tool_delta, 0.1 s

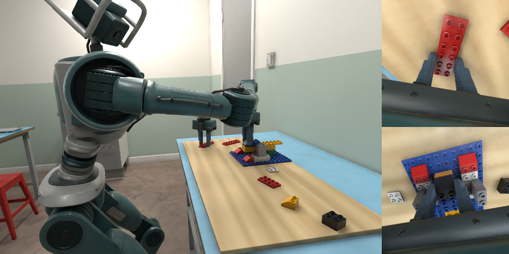R 214 240 822, 0 100 0, -15 0 99, 31. L 55 301 1016, -1 100 0, 81 0 -59, 31. Base. Camera 325, -1 21 98, 100 5 0

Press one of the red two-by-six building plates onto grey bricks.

R500501502500500500469 L501500500500500500470 B500500500
